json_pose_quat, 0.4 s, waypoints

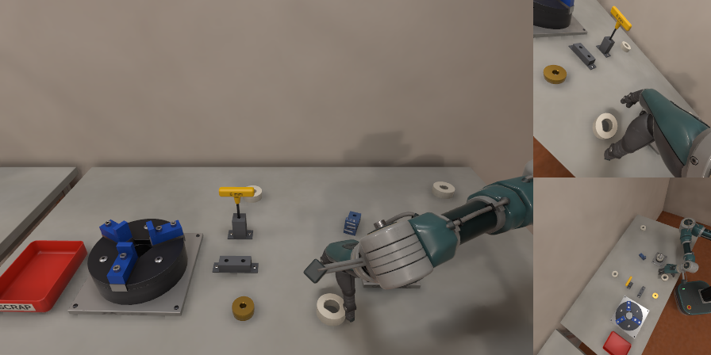R 470 -125 74, 0 0 -100, 92 -39 0, 93, tips 15 -7 124, 24 102 126, 6 101 125, -10 41 66, -21 39 60. Base. Camera 213 207 590, 69 -47 -55, -58 -82 -2
{"arm": {"position": [0.470, -0.125, 0.074], "rotation": [0.001, 0.833, 0.554, 0.000], "gripper": 0.093, "thumb": [0.015, -0.007, 0.124], "index": [0.024, 0.102, 0.126], "middle": [0.006, 0.101, 0.125], "ring": [-0.010, 0.041, 0.066], "little": [-0.021, 0.039, 0.060]}, "base": [0.000, 0.000, 0.000]}

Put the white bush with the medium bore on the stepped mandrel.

{"arm": {"position": [0.468, -0.114, 0.056], "rotation": [0.000, 0.865, 0.501, 0.001], "little": [-0.021, 0.039, 0.059]}}
